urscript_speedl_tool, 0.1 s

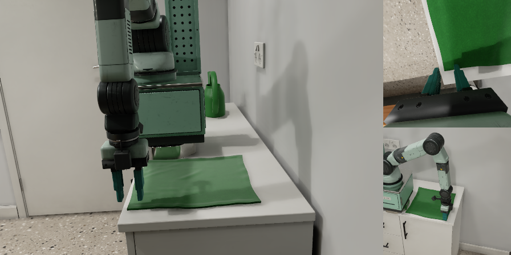R -156 337 685, 0 100 0, 100 0 2, 34. Camera 1174, -1 27 96, 100 5 0

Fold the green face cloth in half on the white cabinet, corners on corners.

speedl(in_tool([0.000, 0.001, 0.048, 0.00, 0.00, 0.00]), a=5)
rq_move(163)
